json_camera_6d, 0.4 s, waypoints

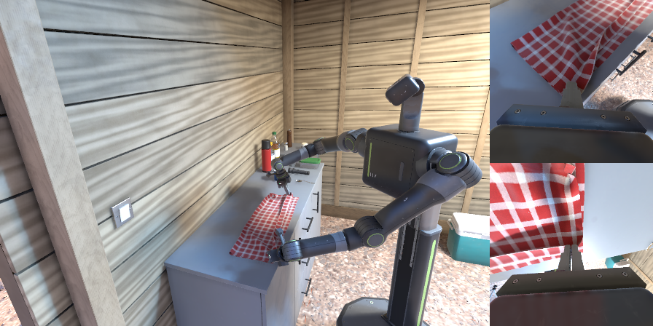R 275 186 1750, 38 85 37, 36 -50 79, 2. L 124 419 1224, -28 41 87, 94 -6 33, 0. Camera 830, -6 -94 -34
{"right": {"position": [0.275, 0.186, 1.750], "rotation": [-0.855, 0.164, 0.491, 0.356, -0.502, 0.788], "gripper": 0.002}, "left": {"position": [0.124, 0.419, 1.224], "rotation": [-0.188, -0.909, 0.373, 0.942, -0.058, 0.331], "gripper": 0.000}}

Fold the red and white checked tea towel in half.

{"right": {"position": [0.284, 0.171, 1.737], "rotation": [-0.920, -0.129, 0.369, 0.366, -0.616, 0.698], "gripper": 0.000}, "left": {"position": [0.125, 0.422, 1.225], "rotation": [-0.190, -0.906, 0.378, 0.942, -0.060, 0.331], "gripper": 0.000}}
